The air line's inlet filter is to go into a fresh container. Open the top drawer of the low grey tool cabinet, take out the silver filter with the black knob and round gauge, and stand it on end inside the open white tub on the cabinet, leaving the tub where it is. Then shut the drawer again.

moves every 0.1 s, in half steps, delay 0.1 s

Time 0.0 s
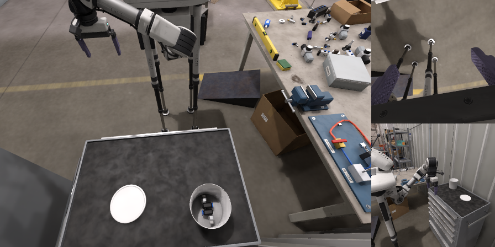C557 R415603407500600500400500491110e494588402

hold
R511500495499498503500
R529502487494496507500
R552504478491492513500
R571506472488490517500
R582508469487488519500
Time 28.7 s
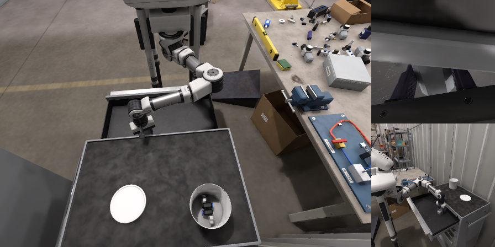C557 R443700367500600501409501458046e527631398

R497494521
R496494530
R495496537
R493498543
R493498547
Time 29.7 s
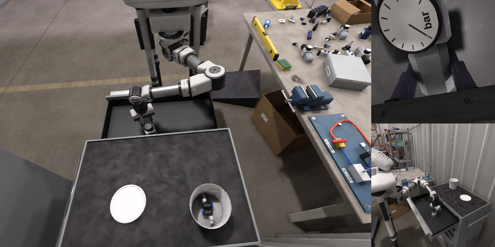C557 R441699387500600501409500458046e529629400

R498496519
hold
hold
hold
R499486507497500499500
R498474514495500498500
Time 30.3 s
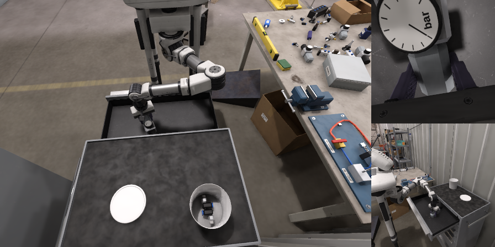C557 R440699390500600501409501458046e529629400

R500464515486500493500
R503460512480500490500
R504456505474500488500
R506456499474500488500
R507456492474500488500
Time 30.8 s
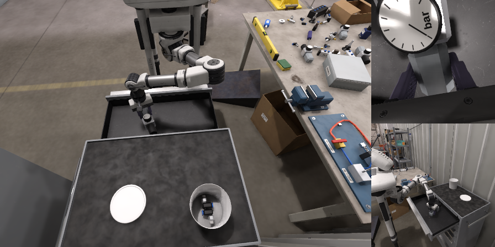C557 R441690393506599488409501458046e526619400

R508456488474502488500
R508456483474502488500e482474499
R510456478473500488500e487492495
R509458472474500488500e485488496
R512458468474500488500e485470505
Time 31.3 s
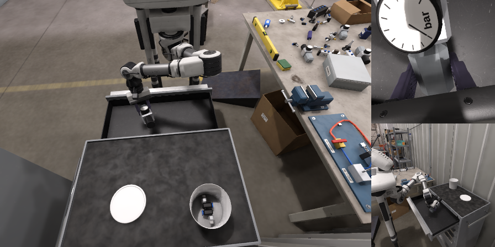C557 R443679390516593466409501458046e522611400

R513460465474500488500e484462509
R514460463473500488500
R515462460473500488500
R516464458474500488500e493486503
R517464455474500488500e498506496
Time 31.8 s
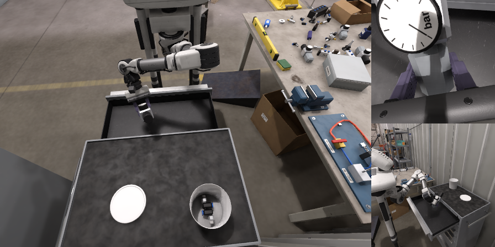C557 R446669380525580446409501458046e519602403

R518466452473500488500e497500499
R518470452473500488500
R518470452472500487500
R518474452474500488500
R518476452474500488500e497500499
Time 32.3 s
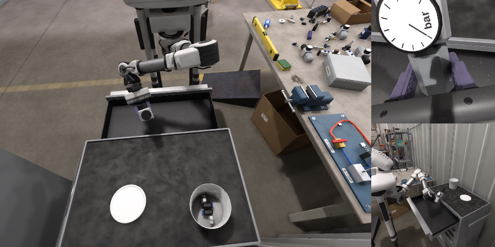C557 R451661368533562429409501458046e518600403

R518476452474500488500e503518492
R516478453473500488500e499510494
R518480454473500488500e493494499
R519480456473500488500
R519484456474500488500
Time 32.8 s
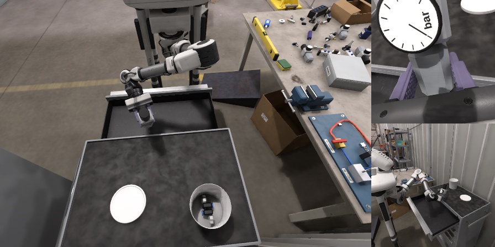C557 R455656355539540417409501458046e517600403

R517490457474500488500
R515494460475500489500
R514494463475500489500
R515496465474500488500
R514502467474500488500
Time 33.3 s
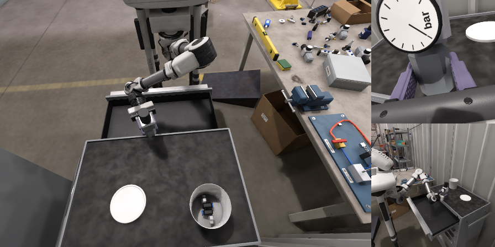C557 R460653344542516411409501458046e513599402

R515514465481500491500
R516526464489500496500
R512532474
R507530486
R500518496
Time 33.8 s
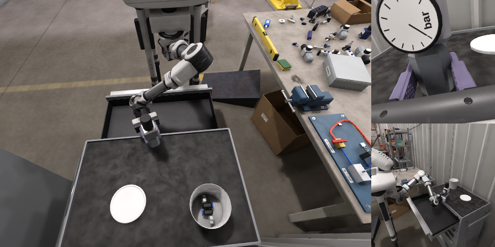C557 R463658335543501410410500457046e510603398

hold
hold
hold
R500500500
R501502502
R501504502
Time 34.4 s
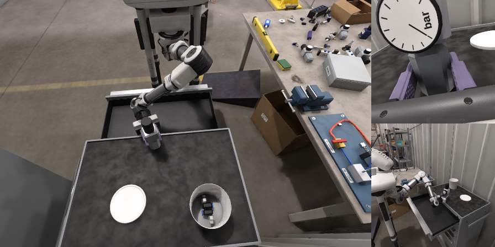C557 R464661334543501410409500457046e510605397

R498504501
R498504501
hold
R501502502
R500502500
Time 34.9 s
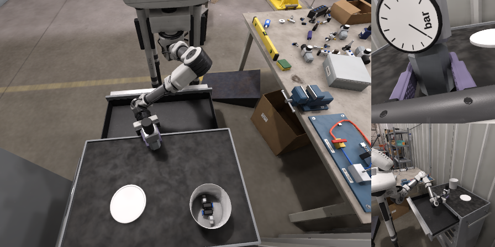C557 R463662335543501409409500457046e509606396

R498504501
hold
R501502502
hold
R502502499
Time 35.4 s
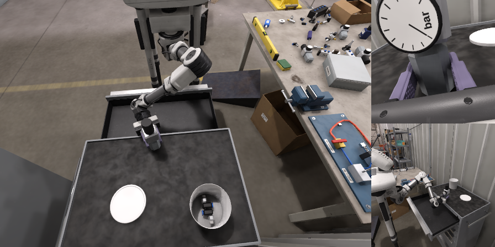C557 R463663335542501409409500458046e509606396

R502504499
hold
R500502500
R500502500
hold
